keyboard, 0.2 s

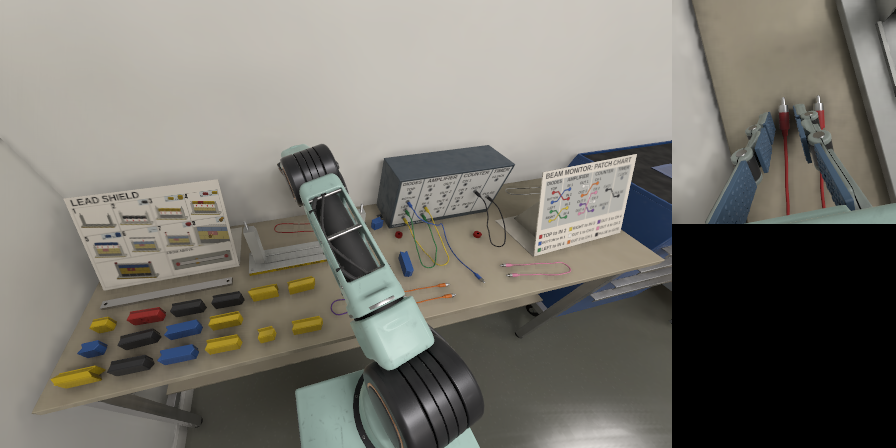R -43 683 684, 36 93 8, 21 0 -98, 26. Base. Head -14 46. Camera 707, 0 72 70, 100 0 0

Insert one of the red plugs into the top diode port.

> x8
